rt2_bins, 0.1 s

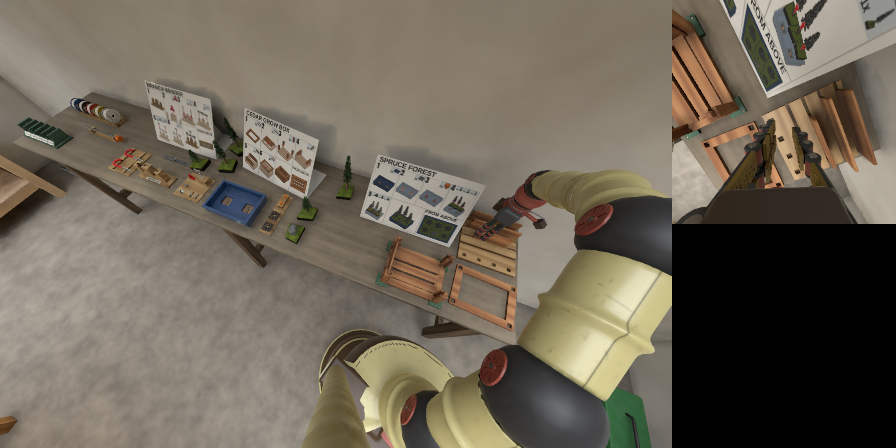R 684 32 163, -1 1 -100, 99 -11 -1, 26. Base. Camera 31 233 928, 37 30 -88, 62 -78 0

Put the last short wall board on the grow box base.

0 143 115 122 128 128 146 205 128 128 128
